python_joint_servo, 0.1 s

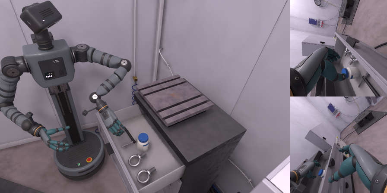R joints -10 29 -17 115 64 -17 47, 427 -46 231, 27 95 -14, 96 -28 -6, 96, tips 15 -12 123, 21 102 125, 4 107 125, -13 107 121, -28 104 102. L joints 82 47 -112 117 16 -81 65, 482 216 197, 24 53 -81, -96 25 -11, 58, tips 15 -9 125, 21 -83 126, 4 -80 126, -12 -83 122, -27 -79 109. Torso joints 730. Camera 1119 -20 1017, -64 41 -65, 50 86 4
right.servo_j([-0.175, 0.498, -0.296, 2.001, 1.122, -0.303, 0.813])
right.gripper.move(0.096)
right.move_thumb(0.015, -0.012, 0.123)
right.move_index(0.021, 0.102, 0.125)
right.move_middle(0.004, 0.107, 0.125)
right.move_ring(-0.013, 0.107, 0.121)
right.move_little(-0.028, 0.104, 0.102)
left.servo_j([1.432, 0.827, -1.947, 2.044, 0.284, -1.410, 1.137])
left.gripper.move(0.058)
left.move_thumb(0.015, -0.009, 0.125)
left.move_index(0.021, -0.083, 0.126)
left.move_middle(0.004, -0.080, 0.126)
left.move_ring(-0.012, -0.083, 0.122)
left.move_little(-0.027, -0.079, 0.109)
torso.move(0.730)

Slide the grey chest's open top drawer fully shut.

right.servo_j([-0.174, 0.500, -0.298, 1.999, 1.126, -0.299, 0.810])
right.move_thumb(0.015, -0.012, 0.122)
right.move_index(0.021, 0.106, 0.124)
left.servo_j([1.404, 0.576, -1.961, 2.023, 0.299, -1.688, 1.135])
left.gripper.move(0.050)
left.move_thumb(0.015, -0.013, 0.125)
left.move_index(0.021, -0.078, 0.126)
left.move_middle(0.004, -0.075, 0.126)
left.move_ring(-0.012, -0.078, 0.122)
left.move_little(-0.027, -0.074, 0.109)
